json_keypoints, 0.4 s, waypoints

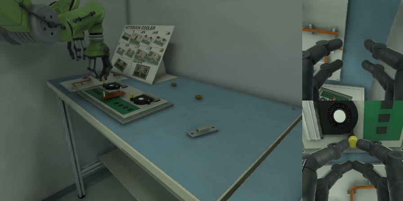R 455 70 53, 0 0 -100, -100 -1 0, 8, tips 19 -11 147, 18 13 147, -18 5 146, -18 -6 146. L 460 317 108, 0 0 -100, -12 99 0, 29, tips 18 23 146, 18 -22 147, -18 -23 146, -18 23 146. Base. Camera 89 -707 283, 59 70 -39, 76 -65 -1
{"right": {"points": [454.7, 69.6, 172.9, 468.7, 69.8, 52.9, 440.7, 69.5, 52.9], "thumb": [18.6, -11.3, 146.7], "index": [18.4, 12.7, 146.6], "middle": [-18.4, 5.0, 145.8], "ring": [-18.4, -6.3, 145.5]}, "left": {"points": [459.0, 316.6, 227.9, 456.6, 341.0, 107.8, 462.7, 292.0, 107.9], "thumb": [18.4, 23.0, 146.4], "index": [18.4, -22.4, 146.7], "middle": [-18.4, -22.8, 146.5], "ring": [-18.4, 22.5, 146.2]}, "base": [0.0, 0.0, 0.000]}

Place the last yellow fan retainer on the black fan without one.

{"right": {"points": [455.7, 70.9, 163.6, 466.2, 70.7, 43.7, 446.2, 70.6, 43.6], "thumb": [18.6, -1.2, 142.6], "index": [18.4, -0.4, 141.6], "middle": [-18.4, -5.4, 140.8], "ring": [-18.4, 4.0, 140.7]}, "left": {"points": [459.8, 315.7, 227.8, 457.4, 339.8, 107.8, 463.4, 291.6, 107.8], "index": [18.4, -22.6, 146.7], "middle": [-18.4, -22.3, 146.5], "ring": [-18.4, 22.7, 146.4]}, "base": [-0.1, 0.0, 0.000]}
